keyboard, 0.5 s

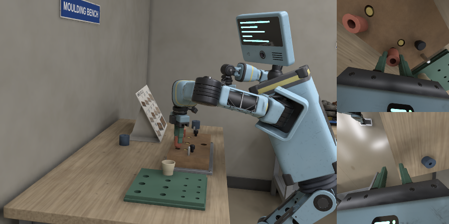R 368 348 2126, 1 100 0, -98 1 20, 33. L 70 433 1559, 0 100 0, 38 0 -92, 31. Base. Camera 519, 1 19 98, 100 -6 0

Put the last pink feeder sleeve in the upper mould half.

L> f10 x31
